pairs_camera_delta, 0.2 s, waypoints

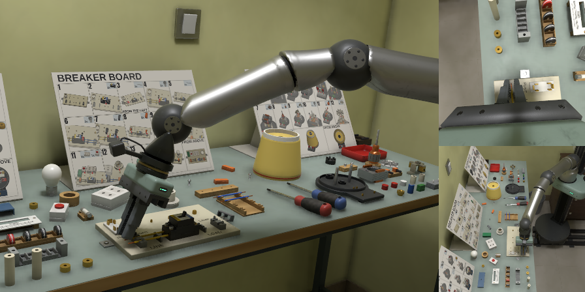R -178 163 1079, -39 92 2, -59 -27 76, 9. Camera 500, 9 -96 -27

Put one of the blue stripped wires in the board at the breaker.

rotation rx=-0.2 ry=+0.0 rz=-0.2 grip=+3
